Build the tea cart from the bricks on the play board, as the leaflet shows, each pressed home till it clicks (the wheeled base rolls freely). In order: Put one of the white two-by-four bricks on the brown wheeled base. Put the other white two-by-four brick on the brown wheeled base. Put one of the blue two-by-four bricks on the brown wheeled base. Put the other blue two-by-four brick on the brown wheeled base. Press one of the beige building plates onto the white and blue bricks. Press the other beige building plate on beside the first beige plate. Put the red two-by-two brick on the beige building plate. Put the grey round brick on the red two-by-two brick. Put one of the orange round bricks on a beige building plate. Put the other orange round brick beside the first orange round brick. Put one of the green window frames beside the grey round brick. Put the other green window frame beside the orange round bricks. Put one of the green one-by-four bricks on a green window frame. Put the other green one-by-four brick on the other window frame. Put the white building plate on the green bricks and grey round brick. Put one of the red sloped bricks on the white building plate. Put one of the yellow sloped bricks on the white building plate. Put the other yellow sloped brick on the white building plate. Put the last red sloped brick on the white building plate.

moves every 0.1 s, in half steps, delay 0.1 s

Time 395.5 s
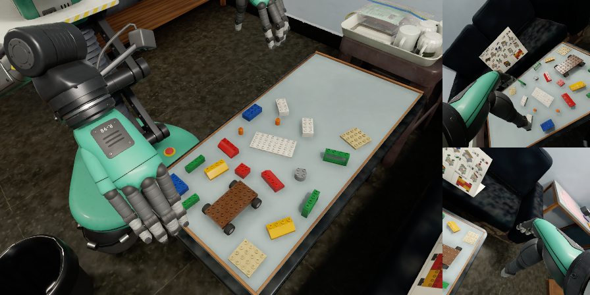C549 R471588310500600500565500424096t515488623i521606624m504606625r487607622l472604602e375569341 L514590418500600500435500576096t515512623i521394624m504394625r487393622l472396602e462566509

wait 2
Li501500500r500511501l500502501
Li502500500m501500500r500542494l502524507
Lm502500500r502564467l506554496
Li502500500r503552448l507561468
Lr502524456l504538454
Ll502512463
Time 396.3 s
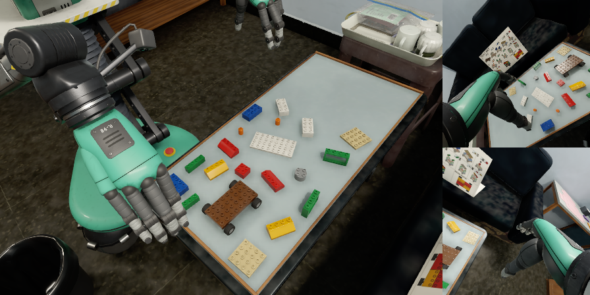C549 R471588310500600500565500424096t515488623i521606624m504606625r487607622l472604602e375569341 L514590418500600500435500576096t515512623i523395624m506394625r489457592l477450598e462566509

Lr500500495l500500483
Li500502501r500499495l501500494
L506510500500496500500t500495501i500507501m500505500
L517526501500492500500i500507501
L531546499500486500500t500492501i500505500m500510500
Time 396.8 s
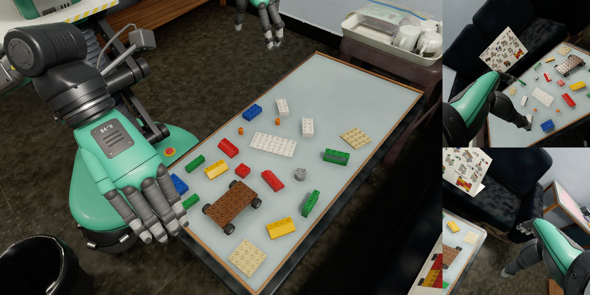C549 R471588310500600500565500424096t515488623i521606624m504606625r487607622l472604602e375569341 L515591418500600500434500575096t515511623i524397625m506395625r490460567l479461560e462566509

L543562497500478500500t500493501i500504500m500505500
L552578498500472500500t500489500i500505500m500509500
L556588499499470498500t500495500i500505500
L558592498499470498500t500492500i500509500m500510500
L558594498499468498500i500510500m500505500
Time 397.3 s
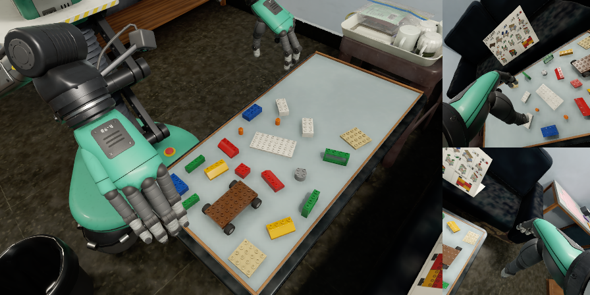C549 R471588310500600500565500424096t515488623i521606624m504606625r487607622l472604602e375569341 L527609418499600500420499560076t515498625i524407626m506407625r490460566l479461559e461571503

L558596498499468498500t500490500i500512500m500509500
L559594494499468498500t500490500i500505500m500510500
L561592493499468498500t500491500i500505500m500505500
L563594495499468498500t500497500i500503500m500505500
L557586495499472498500t500502500i500501500m500501500
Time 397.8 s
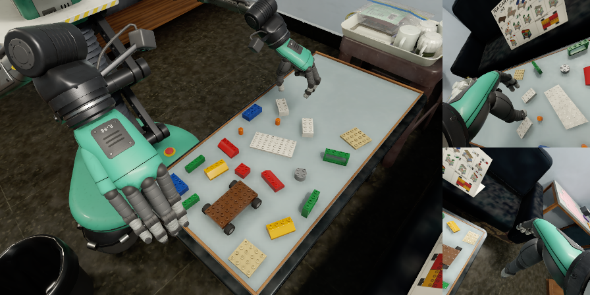C549 R471588310500600500565500424096t515488623i521606624m504606625r487607622l472604602e375569341 L543634417499600500406499535052t515486625i524419626m506420625r490460566l479461559e461580487

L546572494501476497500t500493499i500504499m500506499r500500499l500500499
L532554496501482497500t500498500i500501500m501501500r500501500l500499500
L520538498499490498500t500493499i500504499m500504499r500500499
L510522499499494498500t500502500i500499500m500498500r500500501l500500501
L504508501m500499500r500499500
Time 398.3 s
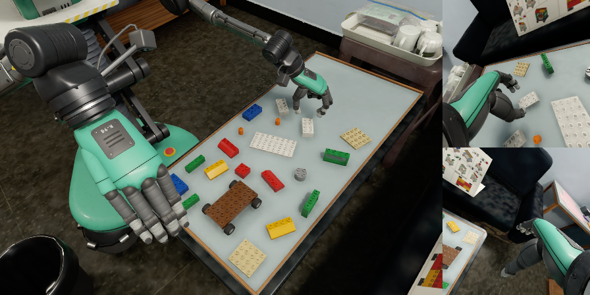C549 R471588310500600500565500424096t515488623i521606624m504606625r487607622l472604602e375569341 L554652416499600500401499517044t515482624i524423625m506423625r490460566l479461559e466584472

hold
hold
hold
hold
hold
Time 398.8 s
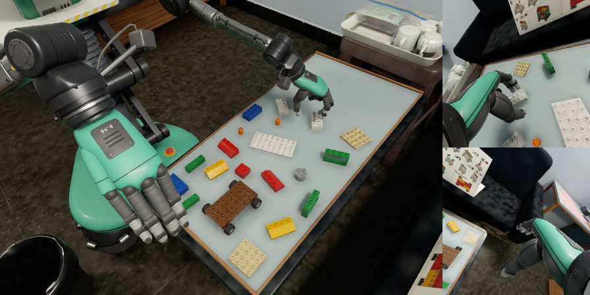C549 R471588310500600500565500424096t515488623i521606624m504606625r487607622l472604602e375569341 L555654416500600500401500515046t515484624i524422625m506423625r490459566l478461560e466584471

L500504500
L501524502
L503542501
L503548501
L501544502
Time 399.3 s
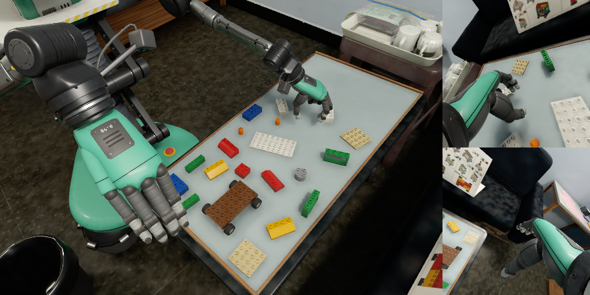C549 R471588310500600500565500424096t515488623i521606624m504606625r487607622l472604602e375569341 L555658416500600500401500515046t515484624i524422625m506423625r490459566l478461560e466584469

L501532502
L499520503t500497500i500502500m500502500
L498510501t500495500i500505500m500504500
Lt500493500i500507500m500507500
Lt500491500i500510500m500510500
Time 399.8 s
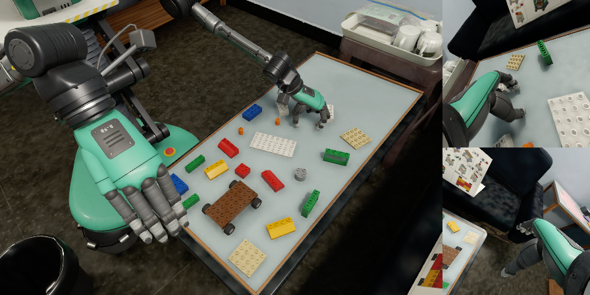C549 R471588310500600500565500424096t515488623i521606624m504606625r487607622l472604602e375569341 L555666416500600500401500515042t515482624i524424625m506424625r490459566l478461560e467584466

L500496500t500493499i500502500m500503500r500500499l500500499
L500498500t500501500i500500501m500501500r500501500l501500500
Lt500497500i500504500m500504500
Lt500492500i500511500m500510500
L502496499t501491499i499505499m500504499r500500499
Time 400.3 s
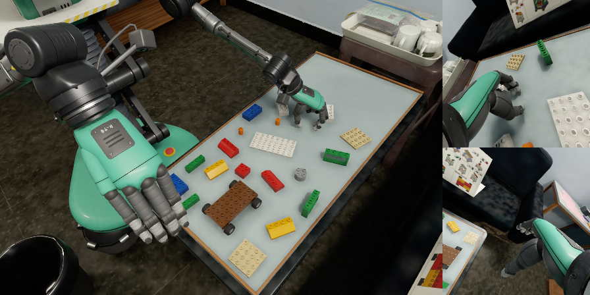C549 R471588310500600500565500424096t515488623i521606624m504606625r487607622l472604602e375569341 L555666416500600500401500515029t515475624i524430626m506431625r490460566l479461559e467584466

L500488500t502478493i498511497m499510496r500500497l500500498
L500480500t500500501i500503500m500503500r500499500l499500500
L500468500t499502502i501502501r500500501l500500501
L500460500t499509503i501497501m501497502l500500501
L500472500t501487496i499506498m500506498r500500499l501500499
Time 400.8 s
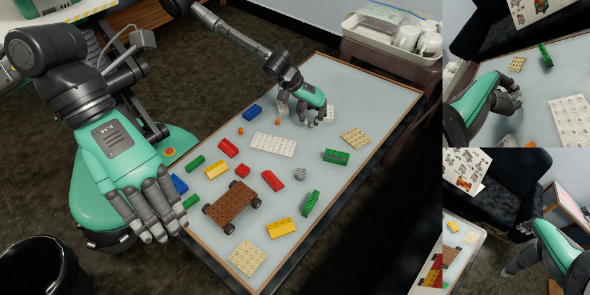C549 R471588310500600500565500424096t515488623i521606624m504606625r487607622l472604602e375569341 L555662416500600500401500515007t516464624i523441625m506441624r490460565l478461559e467584468

Lt500499500i499500500m500499500r500499500l501500500
L500498500t500492498i499504499m500504499r500500499l500500499
Lt499507502i501497501m500497501r500500501l500500501
L501498502500502500500m500499501
L508488506
